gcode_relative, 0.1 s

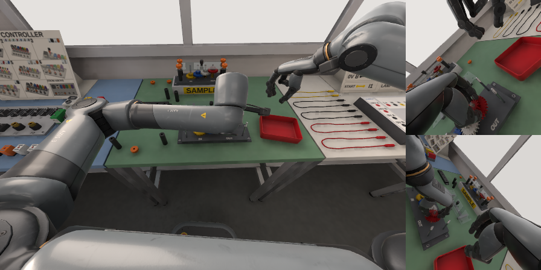R 522 -221 977, 0 0 -100, 83 56 0, 25, tips 17 26 123, 25 68 124, 6 68 125, -13 41 66. L 495 -81 875, 0 0 -100, -98 21 0, 22, tips 17 -27 123, 25 -64 125, 6 -66 125, -14 -43 56. Base. Camera 125 4 1246, 62 4 -78, 6 -100 0

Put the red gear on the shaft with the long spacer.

T1 G91 G1 X-0.1 Y0.4 Z0.0 A0.0 B0.0 C0.0 S25.2
T2 G91 G1 X0.8 Y2.4 Z6.5 A0.2 B0.0 C-0.3 S25.0
